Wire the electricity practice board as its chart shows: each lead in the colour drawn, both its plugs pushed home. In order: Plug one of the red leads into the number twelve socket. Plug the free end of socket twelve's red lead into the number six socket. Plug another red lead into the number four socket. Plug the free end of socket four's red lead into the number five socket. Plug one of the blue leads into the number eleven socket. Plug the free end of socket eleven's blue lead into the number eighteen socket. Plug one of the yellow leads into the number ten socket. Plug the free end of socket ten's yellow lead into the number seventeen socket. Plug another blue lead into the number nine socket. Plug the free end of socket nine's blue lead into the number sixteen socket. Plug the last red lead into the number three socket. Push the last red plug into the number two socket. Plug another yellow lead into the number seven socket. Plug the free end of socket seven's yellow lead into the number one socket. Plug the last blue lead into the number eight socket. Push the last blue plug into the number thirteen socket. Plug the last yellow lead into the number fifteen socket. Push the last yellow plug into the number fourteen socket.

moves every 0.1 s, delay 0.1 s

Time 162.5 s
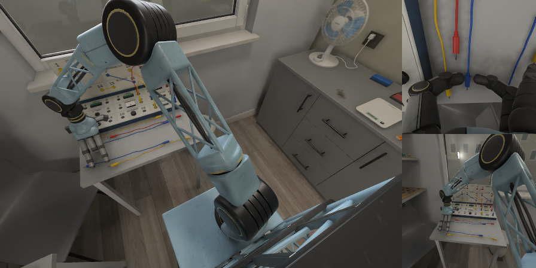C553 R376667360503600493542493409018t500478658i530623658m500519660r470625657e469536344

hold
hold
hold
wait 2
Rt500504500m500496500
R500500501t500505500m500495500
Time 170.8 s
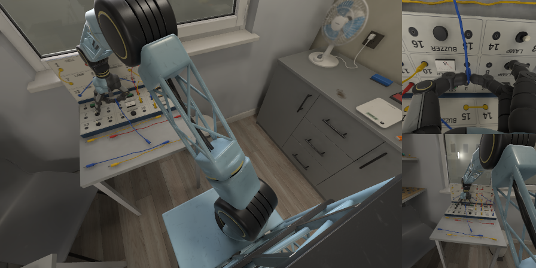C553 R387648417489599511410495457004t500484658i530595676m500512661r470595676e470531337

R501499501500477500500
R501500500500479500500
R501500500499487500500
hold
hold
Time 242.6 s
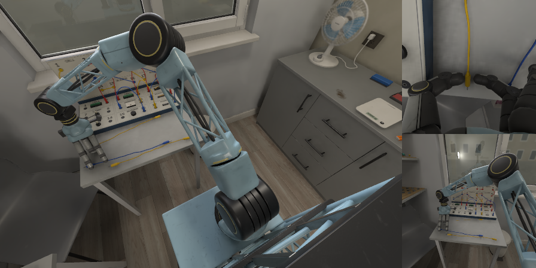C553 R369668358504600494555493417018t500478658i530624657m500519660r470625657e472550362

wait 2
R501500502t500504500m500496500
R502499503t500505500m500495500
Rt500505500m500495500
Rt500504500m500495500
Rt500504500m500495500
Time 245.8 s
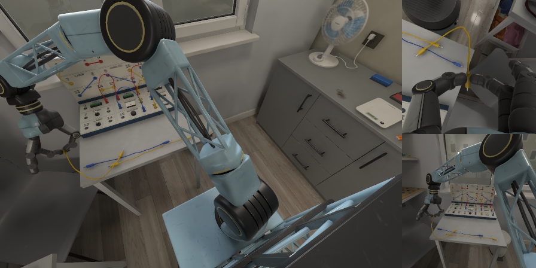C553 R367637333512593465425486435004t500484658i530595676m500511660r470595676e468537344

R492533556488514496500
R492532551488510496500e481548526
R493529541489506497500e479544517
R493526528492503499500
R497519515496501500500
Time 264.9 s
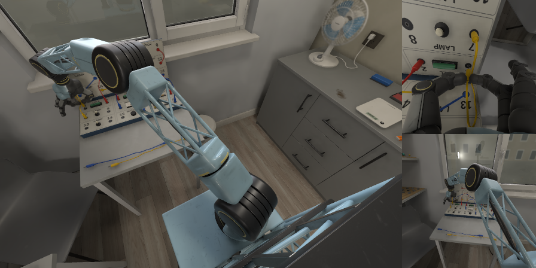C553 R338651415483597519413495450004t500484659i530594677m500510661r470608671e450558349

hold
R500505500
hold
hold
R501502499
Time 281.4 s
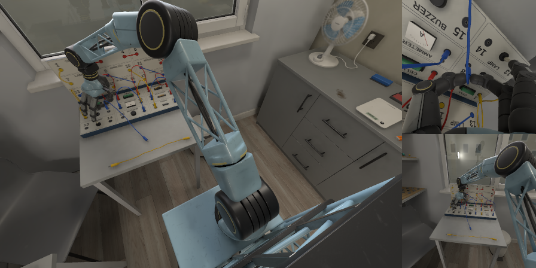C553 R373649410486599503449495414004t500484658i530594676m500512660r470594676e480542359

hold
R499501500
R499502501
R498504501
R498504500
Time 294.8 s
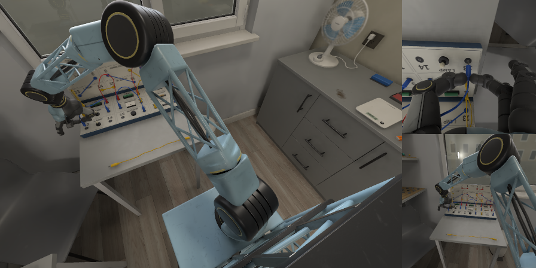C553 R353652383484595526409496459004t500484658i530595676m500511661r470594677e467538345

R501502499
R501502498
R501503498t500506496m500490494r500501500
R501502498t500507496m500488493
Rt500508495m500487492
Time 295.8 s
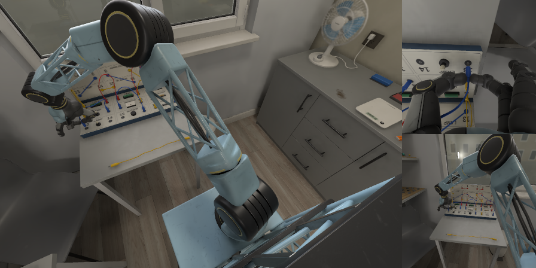C553 R353652382484595526409496459004t500484658i530595676m500511661r470595677e467538344

R502502496
R501503496
R501502497
R501502497
R501502497
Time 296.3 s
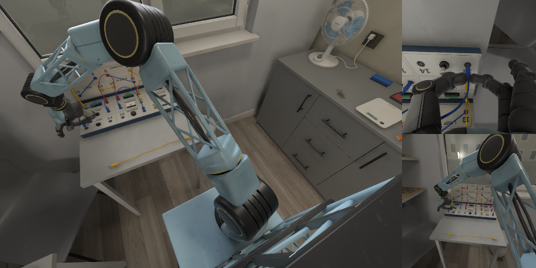C553 R354652381484595526409496459004t500484658i530595676m500511661r470595677e467537344

R501502497
hold
hold
hold
R500505500t500513492m500479486
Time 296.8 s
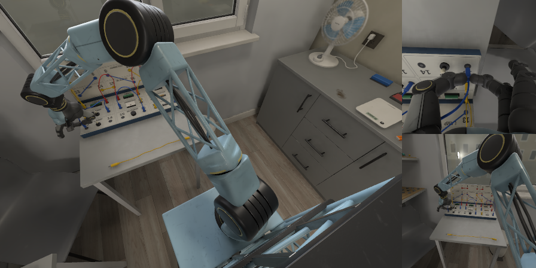C553 R354652380484595526409496459004t500484658i530595676m500511661r470595677e467536343

R500508500
R500510499m500478486
R501511499
R501513500
R501513501
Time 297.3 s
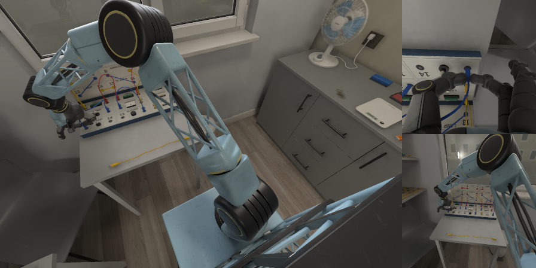C553 R354655380484595526409496459004t500484658i530595676m500511661r470595677e467537343

R500510501
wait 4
R500508501t500507496m500488494
R500506501t500501500m500499500
R500502501t500499500m500501500
R500497501
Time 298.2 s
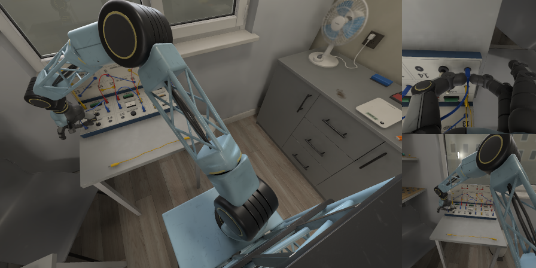C553 R355655380484595526409496459005t500483658i530595676m500511660r470595677e467537343

R500486500t500498500m500502500
R501474499t500498500
R503458498499500501500t500495500i500515492m500507500r500514492
R507447498498500500500t500493500i500519489m500508500r500517491
R520448497494500498500t500495500i500519489r500517490
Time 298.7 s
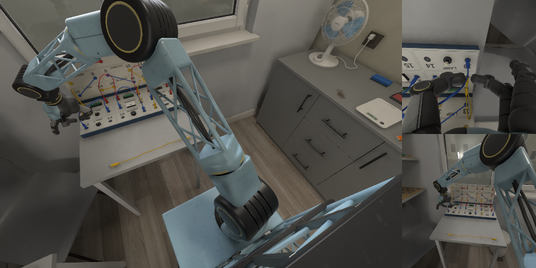C553 R355641379483595525409495459012t500480658i530601673m500515660r470601674e471533341

R534460496490500496500t500498500i500516489m500504500r500515489e533484505
R548479494486499494500i500512491r500508494e536488511
R555494491484499492500i500508493r500508493e535491513
R548502491486499493500
R534504493489500495500i500503497r500505496
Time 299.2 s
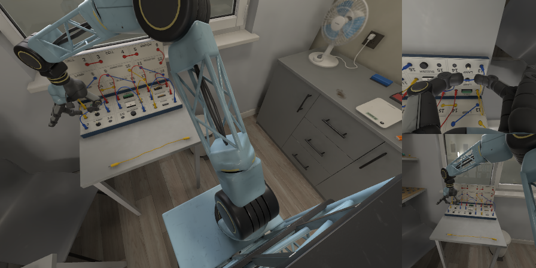C553 R377628375492600506409495458020t500477658i530622660m500521660r470616664e488524343

R518503496493500496500i500504496
Rr500505496
Rr500505496
Rr500505495
hold
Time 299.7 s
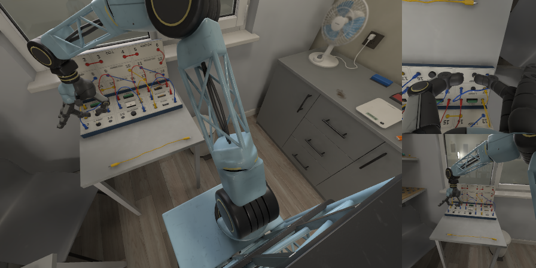C553 R384629374496600498409495458020t500477658i530622660m500521660r470621661e493524345

Rr500504496
hold
hold
R503503495500494500500t500501500m500499500r500503497
R506507488500486500500r500503497
R511511479500475501500
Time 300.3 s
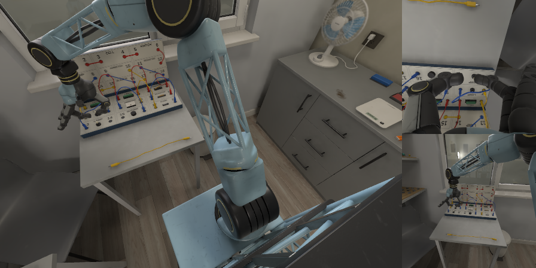C553 R385630372496600497412495453020t500477658i530622660m500520660r470620661e493524346

R515514473499466501500r500503497
R518516469499460501500r500503497
R518518467499458500500r500503497
R518517466499457500500r500506495e512505512
R518517466499457500500e512507514
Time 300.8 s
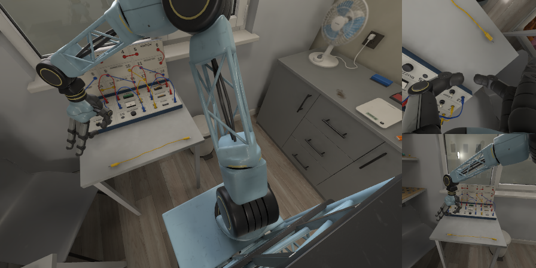C553 R393638356498600494462494408019t500478658i530622660m500520660r470618663e499523348

R519519466499458500500e509508514
R519521466499461500500e506509514
R517527469499468500500e501511514
R514531474499476500500e495512513
R510527481500485499500e493510509
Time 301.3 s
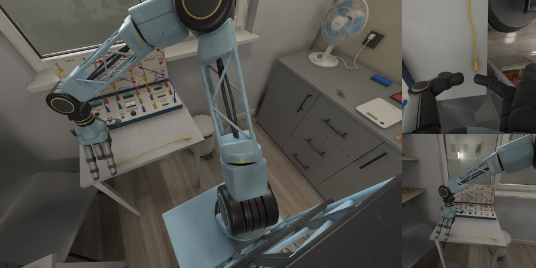C553 R402650339502600494532493405019t500478658i530622660m500520660r470624657e503527355

R506519488500493500500e494507506
R503510495e497503503
R501503499499500500500
R500500500
hold
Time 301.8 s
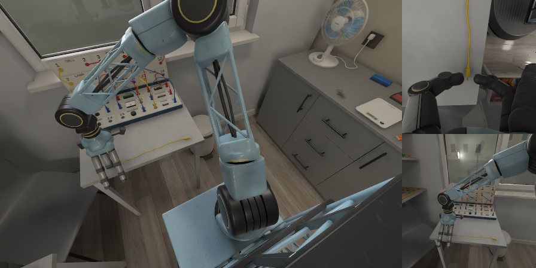C553 R405658335503600494541493409019t500478658i530622660m500520660r470624657e501530358

hold
R500506499
R499514498
R499520498
R500521499
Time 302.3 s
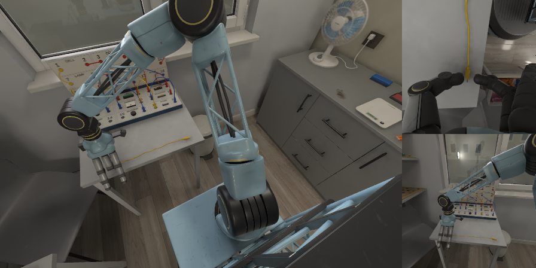C553 R405662334503600493541493409019t500478658i530622660m500520660r470624657e500532359

R500517499
R500511500
R500505500
hold
hold
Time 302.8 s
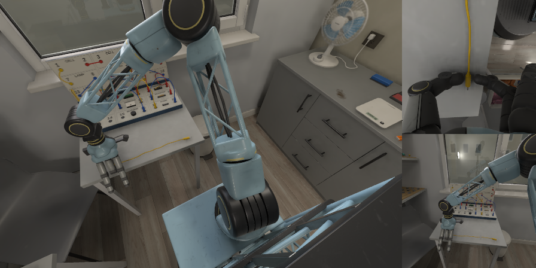C553 R404668334503600493541493409019t500478658i530622660m500520660r470624657e496535361

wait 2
R501500500t500503500i500503497m500497500
R501500501t500505500m500495500
hold
Rt500504500m500495500
Rt500504500m500495500
Rm500495500
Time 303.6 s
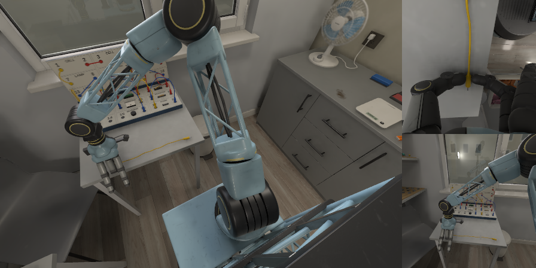C553 R405668334503600493541493409010t500482658i530621660m500515660r470624657e496535361

Rt500499500m500498500
R500499500t500501498i500503497m500496497r500499500
R500496500t500502498i500500499m500496497r500497503
R497491499500502500500t500504498i500499501m500495497r500496504
R489482496500507499500i500499501m500496499r500492506
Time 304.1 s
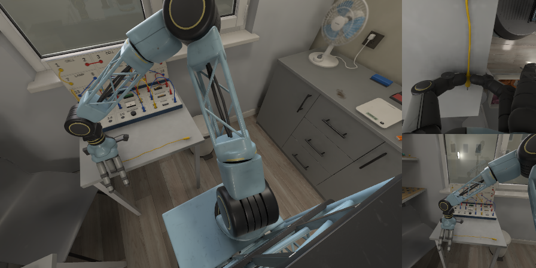C553 R405668334503600493541493409005t500483658i530620662m500511659r470623658e496534360

R479474492501515499500i500499500m500495498r500494505
R467470487500526498500t500504498i500498501m500494497
R459468483500536497500t500505498i500497502m500493497r500501499
R454471482499541496500i500492505m500492496r500500499
R455473484499543496500t500506497m500491496r500499500e470498477
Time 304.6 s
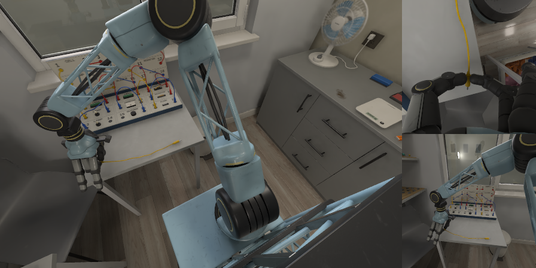C553 R391654329503600492504492400004t500484658i530616664m500511660r470613667e489529351

R465480500497540495500t500507497i500492505m500490495
R477488518494535493500t500507496i500492505m500489494r500501499
R490497539489529490500t500508496i500492505m500488494
R500505555486525489500i500492505m500488493r500502498
R505509564483523490500i500493504
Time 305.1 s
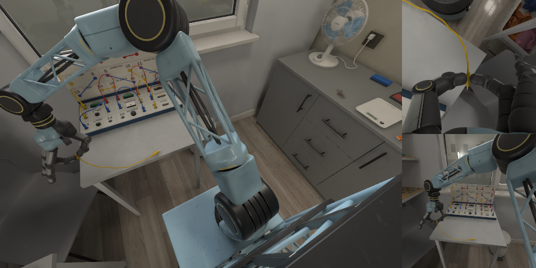C553 R375645333508598480438489423004t500484658i530604672m500511660r470606672e477534348

R506510564482521492500
R505515561482517493500
R504521555483513494500t500508495i500498501r500505497
R502526542486508496500
R500527528490504498500e495542524
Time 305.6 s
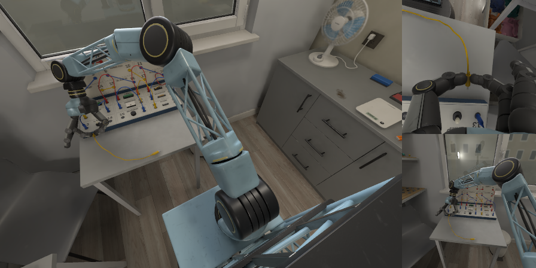C553 R377651364510584447413482455004t500484658i530598675m500511660r470603673e476556370

R500520513e496527514
R500513504499500500500
R500505500500500500500
R500501500
hold
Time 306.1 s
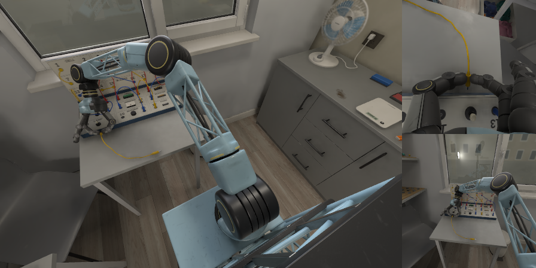C553 R377660371509579439411480460004t500484658i530597676m500511660r470608670e474569377

hold
hold
R499501502
R498501505
R497499506502500500500
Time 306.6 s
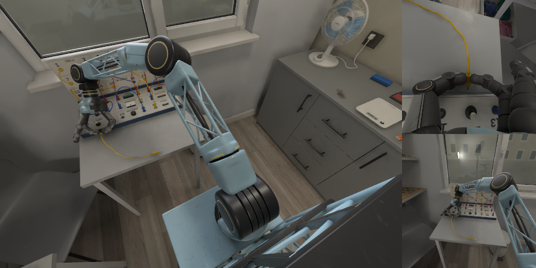C553 R377660372509579439411480460004t500484658i530597676m500511660r470608670e474569376

R497494507504501501500
R497490507511502503500
R498488508518504504500
R498488506524504506500e517452478
R498491505528504507500e517448471
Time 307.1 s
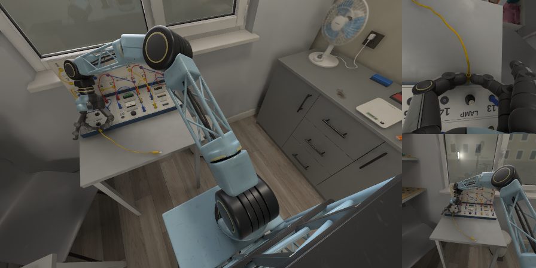C553 R375657376504590456410484459004t500484658i530597676m500511660r470608670e476561372

R497493505530504507500e511447462
R496494505531504507500
R496493505527502506500
R498488504519501505500
R502481505510500503500
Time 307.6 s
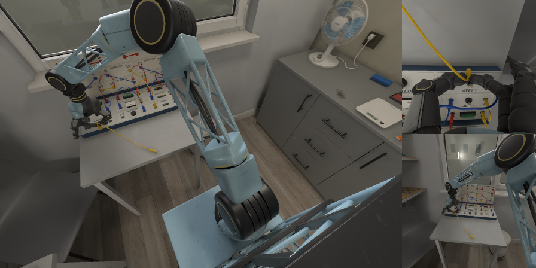C553 R373653379492600504409494459004t500484658i530597676m500511660r470608670e480536353

R507474507504498501500
R516475512501492500500
R529485521500484500500
R538494528500479500500
R541499532500476500500
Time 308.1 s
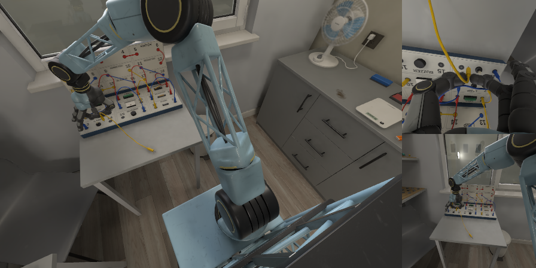C553 R382643387488599509417495444004t500484658i530597676m500511660r470608670e489528349

R535504529500479500500
R524512523500487500500e521510520
R512517514500494499500e509511516
R504514507e500508509
R501508503e498504504
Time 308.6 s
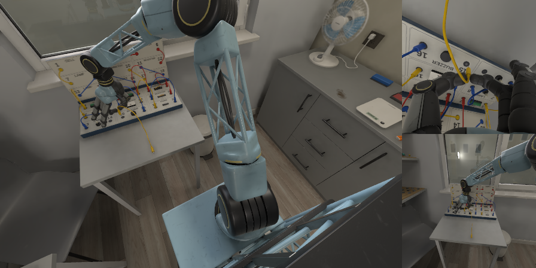C553 R395648399486599505435495424004t500484658i530597676m500511660r470608670e503530358

R500503501500500500500e498501501
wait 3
R500500500
hold
hold
R500501500500500499500
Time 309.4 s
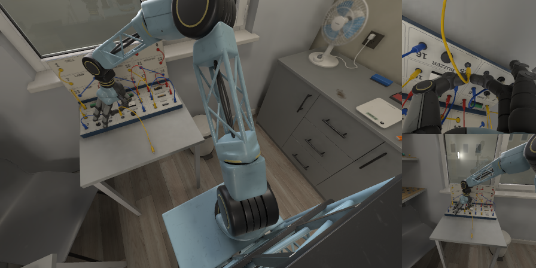C553 R395649399486599505435495424004t500484658i530597676m500511660r470608670e502531359

R500502500500500498500
R500503500500500497500
hold
R500502501
R499504502
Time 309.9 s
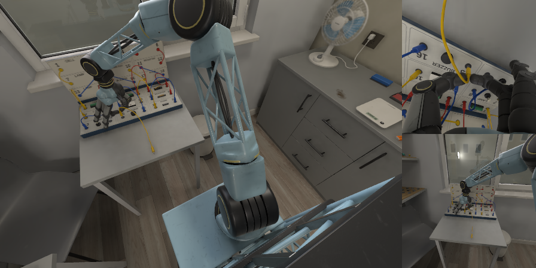C553 R395650399489599505435497424004t500484658i530597676m500511660r470608670e501532359

R499505501
R499504500
R500503499
R500503499
hold
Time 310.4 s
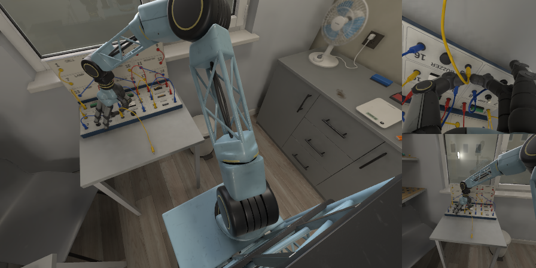C553 R395652400489599505435497424004t500484658i530597676m500511660r470608670e500533360

R501502500
hold
hold
hold
hold
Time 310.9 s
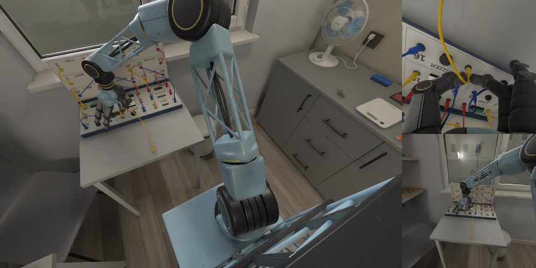C553 R395653399489599505435497424004t500484658i530597676m500511660r470608670e500533360

R500503500t500511494m500482490
R500506500t500513492m500479487
R500508500i500499500
R500511500
R501512499500500500500i500499500
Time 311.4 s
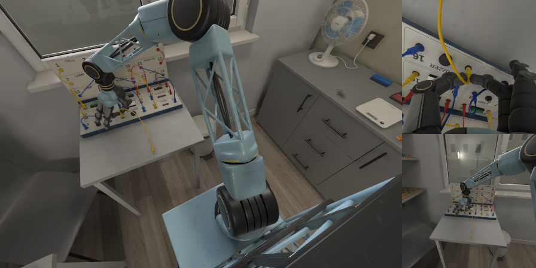C553 R395654400489599506435497424004t500485658i530596676m500512660r470608670e499533361

R501512499
hold
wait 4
R500510500
R499510501
hold
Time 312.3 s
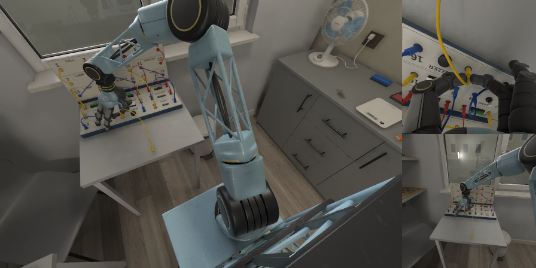C553 R395655400489599506435497424004t500484657i530595676m500512660r470608670e498534361

hold
hold
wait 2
R501508499t500512494i500502499m500481489r500501499
R501506499t500504497i500514493m500492494r500505496
R501502499t500496500i500521487m500504499r500510493
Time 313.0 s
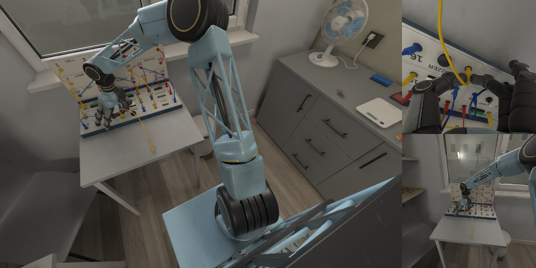C553 R394655400489599506435497424004t500484657i530596676m500512660r470607671e498534361

R501498499t500493501i500525483m500509500r500512491
R501488499t500492502i500518487m500511501
R501476499500500501500t500494501m500508502
R504460497499500501500t500497500i500504496m500503501r500505496
R509448495498500501500t500499500i500501499r500505496
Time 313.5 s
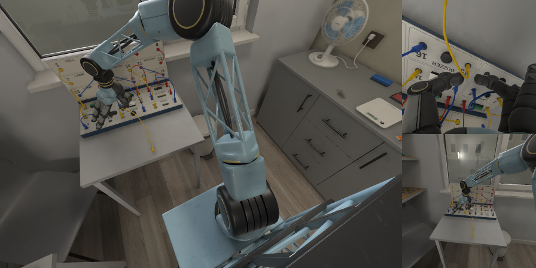C553 R396645399489599505435496424021t500477658i530624658m500522660r470616665e502529357

R522447494497500499500r500505496
R537457495496500497500r500505496
R552476493495500496500r500505495
R561493490495500495500r500505496e535483483
R554503491496500495500r500504496
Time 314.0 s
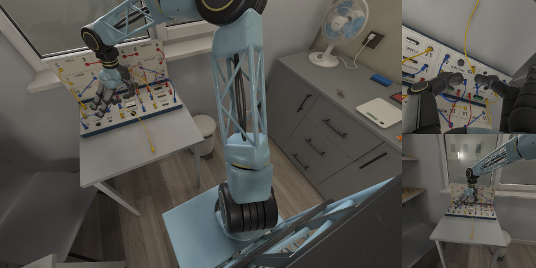C553 R414627396492600500435495424022t500476658i530625657m500521660r470621661e515519348

R539505495496500495500e514491488
R520504497r500504496e503496493
Rr500505496
hold
hold
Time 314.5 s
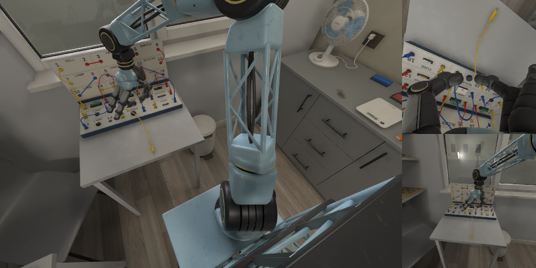C553 R428628393496600496435495424022t500476658i530625657m500521660r470623659e523515342

Rr500501499
hold
hold
R503504492497503498500t500501499m500498499r500499501
R507510482494507495500t500503499i500496503m500495498r500496503
R512518468488513490500t500501500i500499500m500499500r500499500
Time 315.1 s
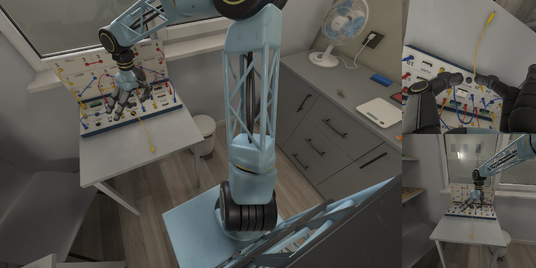C553 R429630391499600493432494427021t500477658i530625657m500521660r470625657e522515343

R516524456483519487500t500502499i500498502m500497499r500498502
R517529452480522487500t500500501i500503498m500501501r500503498
R517530450478521489500
R515535453481518492500
R513537459486514495500
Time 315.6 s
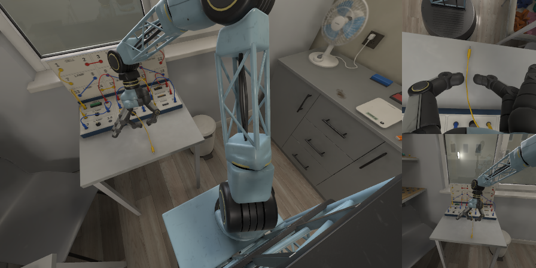C553 R437644366511591460410491457018t500478658i530625657m500519660r470625657e518520349

R510531471492509498500
R508522484496504500500
R504511493
R501503498500501500500
hold
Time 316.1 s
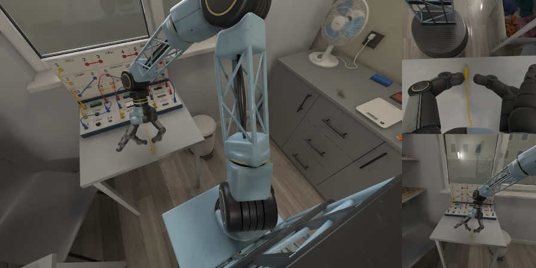C553 R441656355508586450406490469018t500478658i530625657m500519660r470624657e518524355

R501500500
hold
hold
hold
R500507501500498500500
R501515502500497500500
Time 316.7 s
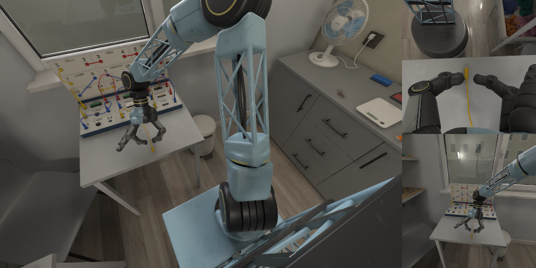C553 R441656355508586450405491469018t500478658i530625657m500519660r470624657e518524355

R501522502500497500500
R501523502500497500500
R499518501
R499512501
R500506500
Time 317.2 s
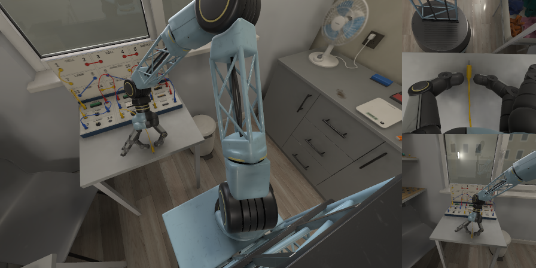C553 R442666356511586450407491464018t500478658i530625657m500519660r470624657e515530361

hold
hold
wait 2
Rt500503500m500497500
R499501499t500505500m500495500
hold
